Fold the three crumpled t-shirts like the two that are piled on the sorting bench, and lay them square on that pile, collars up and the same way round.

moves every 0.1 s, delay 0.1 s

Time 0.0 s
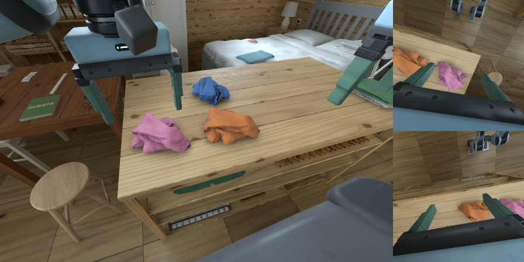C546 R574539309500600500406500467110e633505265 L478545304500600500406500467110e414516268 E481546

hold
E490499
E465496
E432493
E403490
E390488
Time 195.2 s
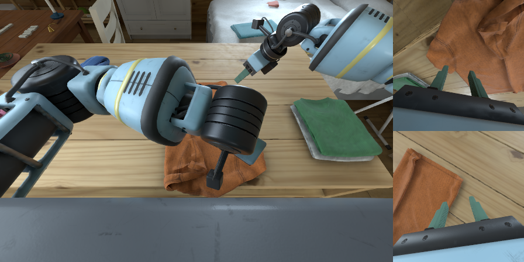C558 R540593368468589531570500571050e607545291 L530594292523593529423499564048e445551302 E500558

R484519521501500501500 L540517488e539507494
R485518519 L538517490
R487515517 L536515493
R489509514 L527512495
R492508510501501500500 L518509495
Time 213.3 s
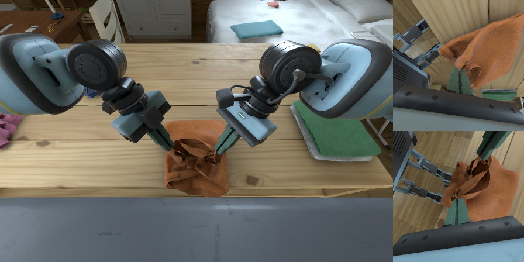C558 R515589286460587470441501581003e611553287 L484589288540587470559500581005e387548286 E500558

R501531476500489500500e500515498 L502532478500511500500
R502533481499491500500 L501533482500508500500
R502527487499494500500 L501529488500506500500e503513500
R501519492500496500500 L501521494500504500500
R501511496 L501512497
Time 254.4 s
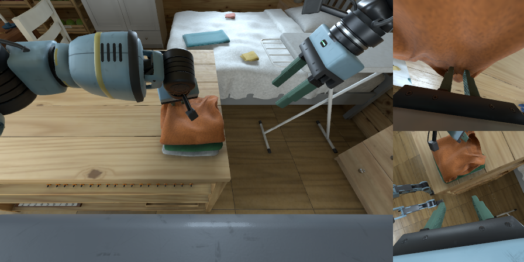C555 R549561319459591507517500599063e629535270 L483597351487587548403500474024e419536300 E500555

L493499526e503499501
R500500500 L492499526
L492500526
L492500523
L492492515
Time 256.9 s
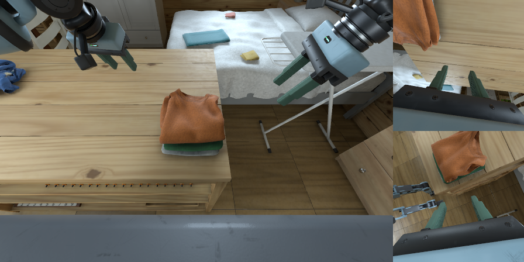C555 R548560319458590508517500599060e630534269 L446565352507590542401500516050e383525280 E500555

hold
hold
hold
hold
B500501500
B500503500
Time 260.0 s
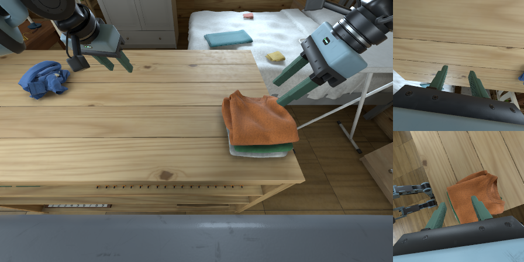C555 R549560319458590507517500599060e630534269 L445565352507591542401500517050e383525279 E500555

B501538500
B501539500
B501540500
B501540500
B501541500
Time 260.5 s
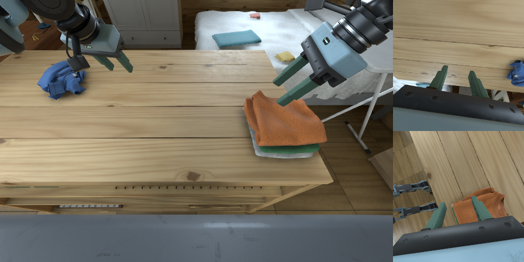C555 R549560319458590507517500599060e630534269 L445565352507591542401500517050e383525279 E500555

B501541500
B501541500
B501541500
B501542500
B501542500
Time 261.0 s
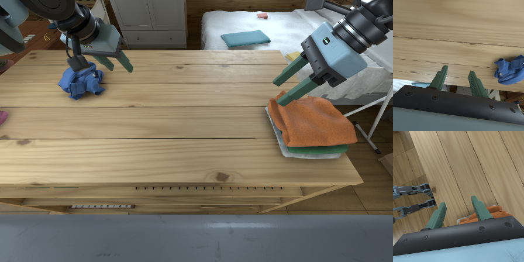C555 R549560319458590507517500599060e630534269 L445565352507591542401500517050e383525279 E500555

B501542500
B501541500
B501541500
B501541500
B501541500
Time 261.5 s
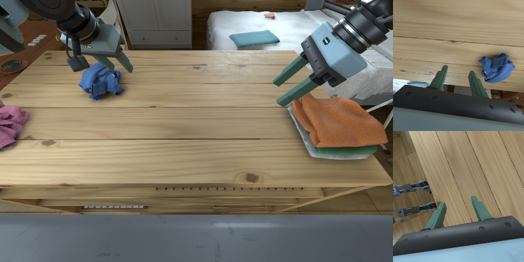C555 R548560319458590507517500599060e629534269 L445565352507591542401500517050e383525279 E500555

B501540500
B501540500
B501539500
B501538500
B501537500
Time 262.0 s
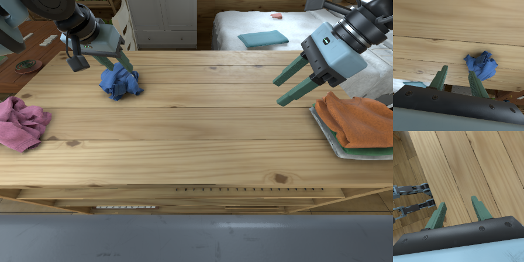C555 R549560319458590507517500599060e630534269 L445565352507591542401500517050e383525279 E500555

B501537500
B500536499
B500535499
B501534500
B501534501
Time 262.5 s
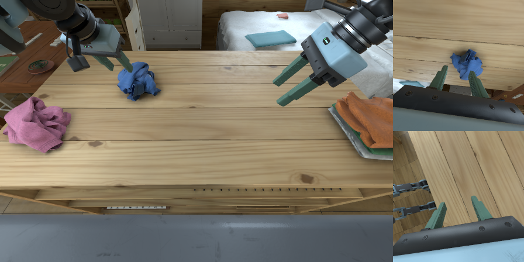C555 R549560319458590507517500599060e630534269 L445565352507591542401500517050e383525280 E500555

B501532500
B501531500
B501529500
B500528500
B500527500
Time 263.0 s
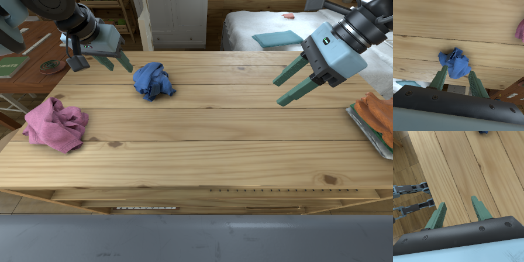C555 R549560319458590507517500599060e630534269 L445565352507591542401500517050e383525279 E500555

B501526500
B501525500
B501523500
B500521500
B500519500
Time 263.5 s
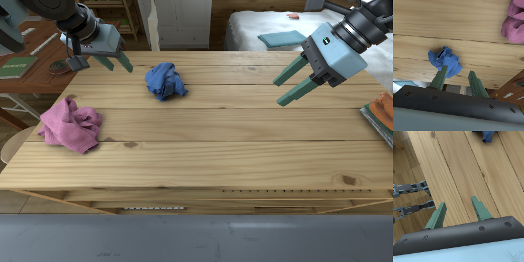C555 R549560319458590507517500599060e630534269 L445565352507591542401500517050e383525279 E500555

B500518500
B501517500
B501515500
B500513500
B500511500
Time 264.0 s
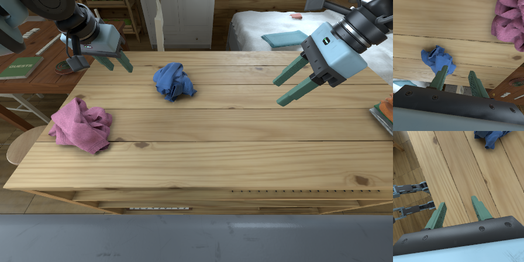C555 R549560319458590507517500599060e630534269 L445565352507591542401500517050e383525279 E500555

B500510500
B500508500
B500506500
B500504500
B500503500
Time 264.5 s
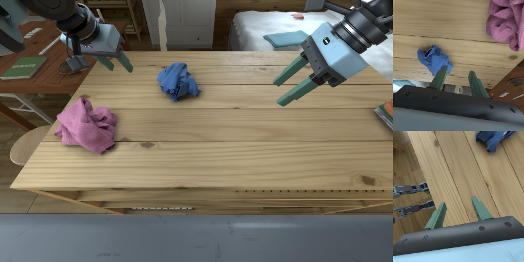C555 R549560319458590507517500599060e630534269 L445565352507591542401500517050e383525279 E500555

hold
hold
hold
hold
E502491
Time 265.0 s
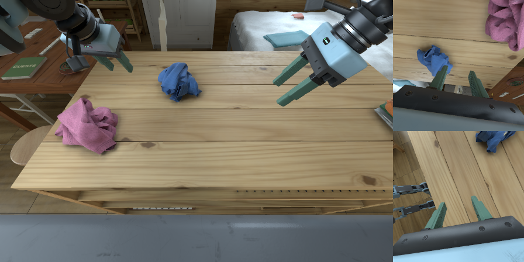C555 R549560319458590507517500599060e630534269 L445565352507591542401500517050e383525279 E500555

E506471
E511451
E512447
E509462
hold
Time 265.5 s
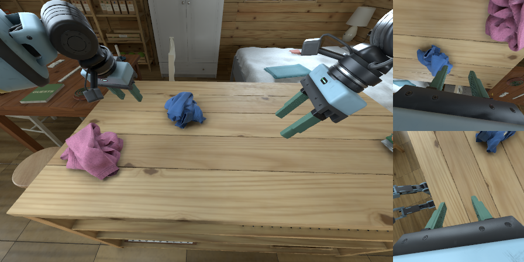C543 R552564314458590509521500598060e631537261 L450569352509591541402500521050e385529282 E503544

hold
hold
hold
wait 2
R495503505500502500500 L499499499501502500504
R489506511500504501503 L499497497502504499500
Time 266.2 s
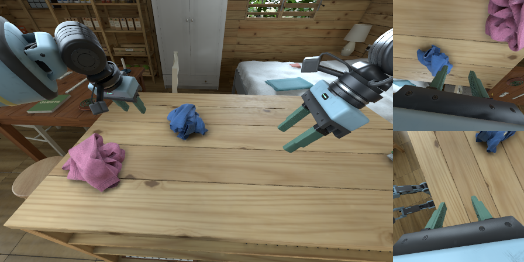C542 R553565314458590510522500597060e631538261 L451570352509591541402500522051e385529282 E503542

R482511518500507501500 L499495496503506498500
R477514523501510501495 L499493495503508498500
R474518529501512501500 L498492493504510498500
R473520532501513501500 L497491492505511497500
R472520531502513502500 L497489491505512497505
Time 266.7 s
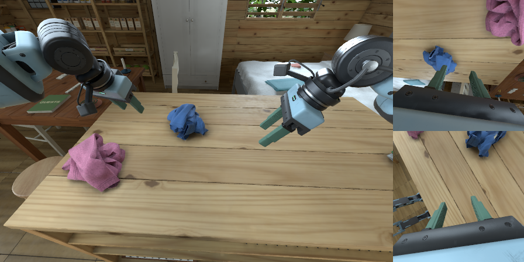C542 R542572326459590517538500592058e622540272 L450566349518587545407501536054e379531277 E503542

R472520530502514502497 L497487491505512497504
R472521532501516502500e474504522 L498485491506513497500
R472521534501516502500 L498484491506513497500
R474521534502516502500 L497483491506514497500
R477521531502516502497 L498483491506515496500
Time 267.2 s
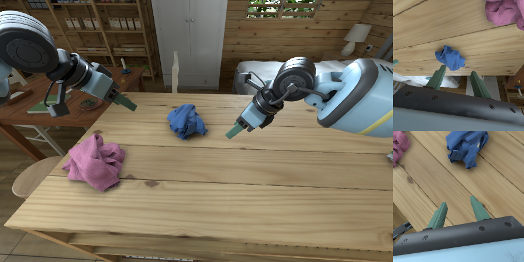C542 R527584343463588529562500579055e608544283 L449559344534581548418501557058e372533269 E503542

R481520528502514502507 L499482491507514494500
R484520525501511501500 L498481491507512493505
R485520523501507500500 L498479492507512492500
R485518521501505500500 L499477493506512490500
R485517520500504500500 L500476492506512490497
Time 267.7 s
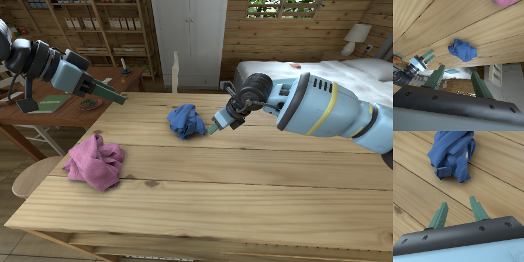C542 R517594357468587538576500565052e595549290 L448548339555569547434501575063e366536262 E503542

R486516519500504500500 L500475491507512490500
R488515517501504500500 L501474492507512490500e494501490
R491515516501504500500 L502473493507512490500
R494512514501503500500 L502473493506511490500
R496512510500503500500 L501478494505509491500
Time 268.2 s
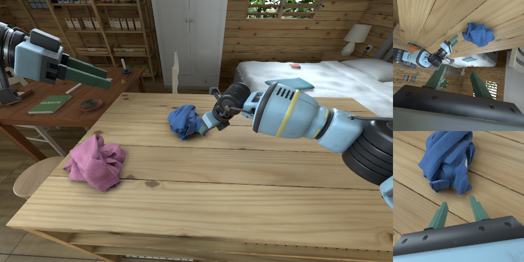C542 R511604367471587540581500559052e583554294 L449535335576552540453501588060e363539258 E503542

R497507508500503500500 L500480495505507493500
R498505505 L500485496503506496500
R499503502 L500492498501503498500
R500501501
hold
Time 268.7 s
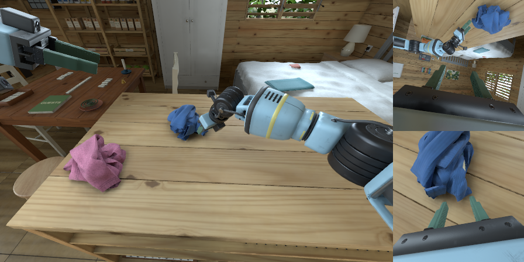C542 R509607370472587541582500557052e580555294 L449528333584543534462500592060e363539258 E503542

hold
R498505503500500500503
R496510506500500500496
R495513507
R496512507
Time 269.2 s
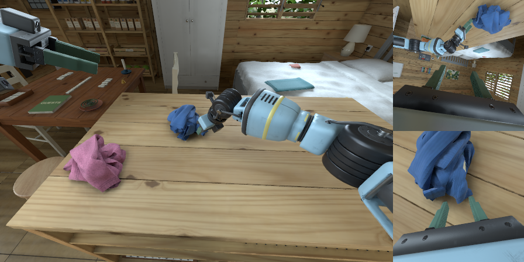C542 R508611372472587541582500557048e577557295 L449528333584542535462500592060e363539258 E503542

R496511507
R496509508
R497506505
R499502502500501500503
R500500500500500500497
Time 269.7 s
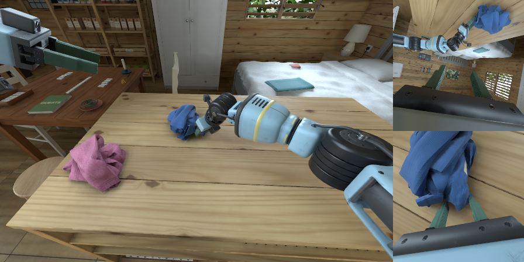C542 R506615375472587541583500556051e573559295 L449528333584543535462500592060e363539258 E503542

hold
R500500500500500500496
hold
hold
hold
R500500500500500500490
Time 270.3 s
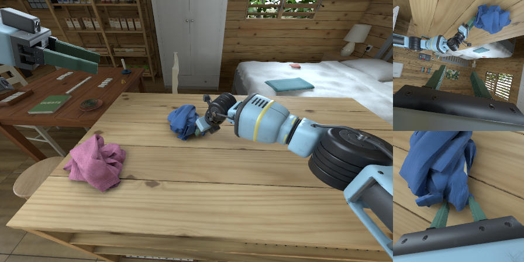C542 R506615375472587541582500557046e573559295 L449528333584542535462500592060e363539258 E503542

R500500500500500500490
R500500500500500500490
R500500500500500500490
R500500500500500500490
R500500500500500500490
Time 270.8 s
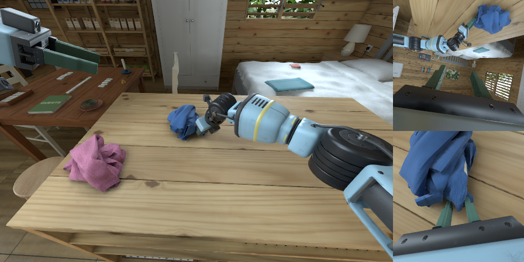C542 R506615375472587541582500557026e573559295 L449528333584542535462500592060e363539258 E503542

R500500500500500500490
R500500500500500500491
R500500500500500500492
R500500500500500500494
hold
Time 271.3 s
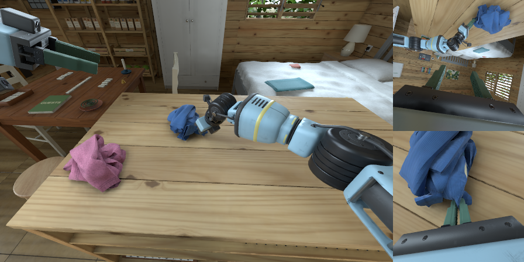C542 R506615375472587541582500557005e573559295 L449528333584542535462500592060e363539258 E503542

hold
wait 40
R499491501501499501500
R498480502502498501500
R498469503502496502500
R499461503502494502500
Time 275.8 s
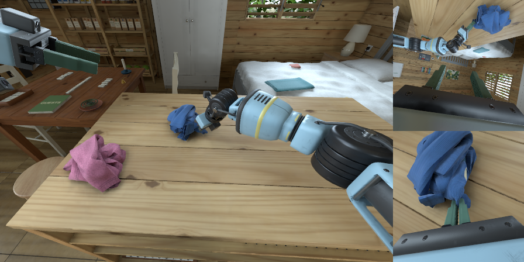C542 R506607376469586542581500559005e574556295 L449528333584542535462500592060e363539258 E503542

R500454503503494502500
R500450501504493503500
R499448500504493504500
R500448500504494504500
R500447498505494505500
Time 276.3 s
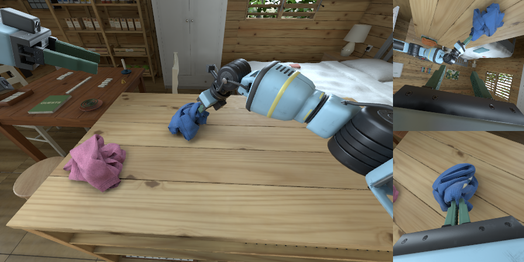C542 R505581376459581543573500568005e578545295 L449528333584542534462500592060e363539258 E503542

R500446495505494506500
R501447492505494506500
R501449490505493506500
R501450488505494506500
R500449487505494506500
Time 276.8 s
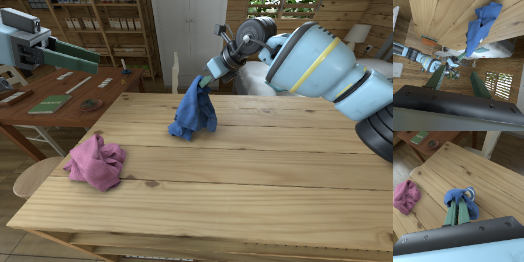C542 R506552372446571545565501576005e585537293 L449528333584542534462500592060e363539258 E503542

R501449488505494506500
R501449488505494507500
R501448488505494507500
R501448488505494506500
R502448486504495506500
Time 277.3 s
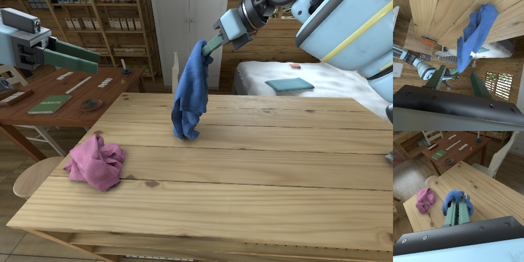C542 R506525365433560545556500583005e589529291 L449528333584542534462500592060e363539258 E503542

R504449483504495507500e507482493
R504449483504495508500
R503449484504495507500
R502451483504495507500
R501452481504495507500
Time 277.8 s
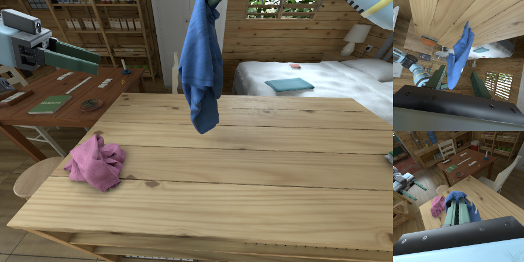C542 R508498356423548542548501588005e590520288 L449528334584542535462500592060e363539258 E503542

R502454482503496506500
R501459484503496506500
R501468487503497505500
R502478491502498503500
R501488495
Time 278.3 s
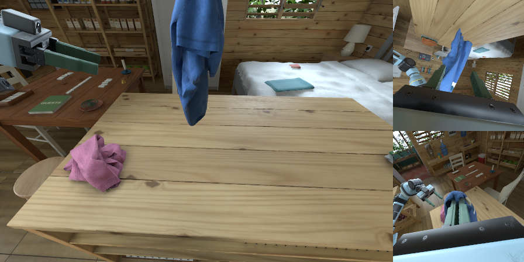C542 R509478348416538539542500591005e589513285 L449528334584542535462500592060e363539258 E503542

R500496499
hold
hold
hold
E499494
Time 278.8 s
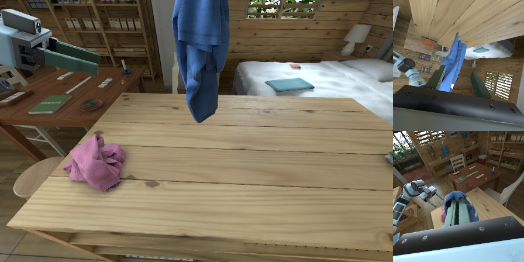C542 R509477348416538539542500591005e588512285 L449528334584542535462500592060e363539258 E503542

E497473
E493444
E490420
E489415
E492432
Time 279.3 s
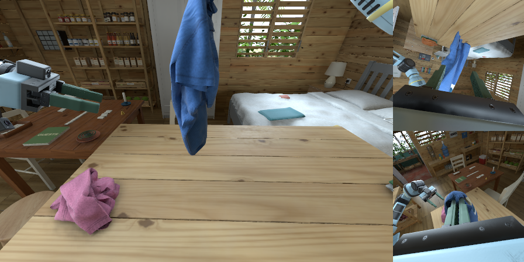C526 R505483347415538536539500592005e586518287 L445534330582542538458500591060e362545251 E501526

hold
hold
hold
hold
hold
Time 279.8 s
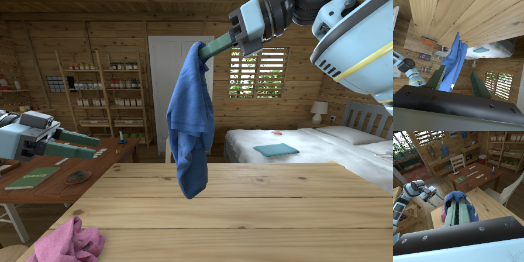C518 R503486346414538534537500593005e585522288 L443537329582542539457500590060e362548249 E500518

hold
hold
hold
hold
hold
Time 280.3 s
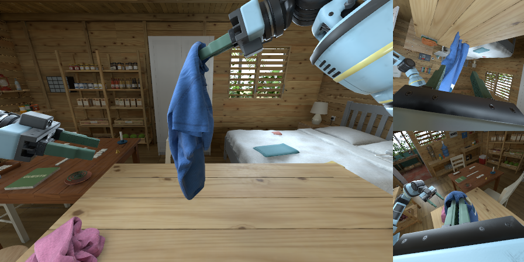C518 R503486346414538534537500593005e585522288 L443537329582542539457500590060e362548249 E500518

hold
hold
hold
hold
hold
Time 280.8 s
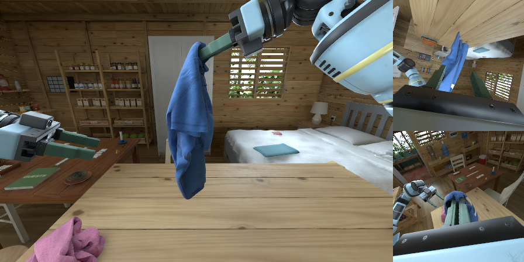C518 R503486346414538534537500593005e585522288 L443537329582542539457500590060e362548249 E500518

hold
hold
hold
hold
R500501499498501501500
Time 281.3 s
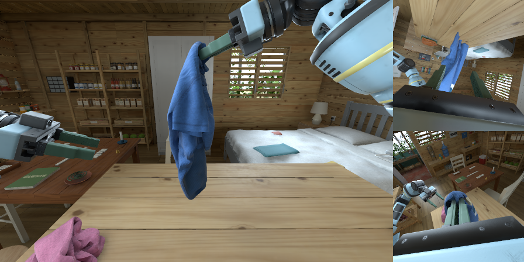C518 R503486346414538534537500593005e585522288 L443537329582542539457500590060e362548249 E500518

R500502499495503501500
R500504500492505501500
R500505499490507502500
R501506499487509502500
R501505498486509502500
